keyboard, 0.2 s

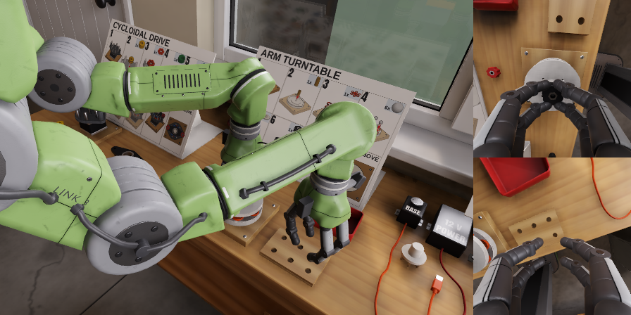R 161 514 409, 0 100 1, 55 0 -83, 26, tips 19 -21 147, 18 21 147, -18 21 146, -18 -21 147. L 31 527 565, -1 100 0, -56 0 -83, 3, tips 20 9 145, 18 -11 145, -18 -7 144, -18 11 145. Base. Camera 1389, 3 62 79, 100 -4 0

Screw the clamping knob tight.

L> z8 thumb 0 17 5 index 0 -21 7 middle 0 -21 7 ring 0 21 7
